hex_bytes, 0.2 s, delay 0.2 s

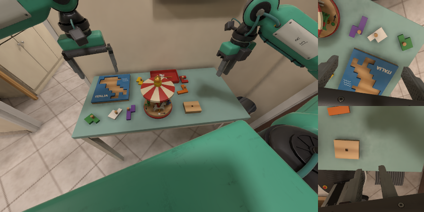R 278 285 392, 0 100 0, 95 0 32, 27. L -223 242 338, 0 100 -1, -94 -1 -35, 110. Camera 514, 0 80 59, 100 0 0

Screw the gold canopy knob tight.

800800800800800800C1A800800800800800800000
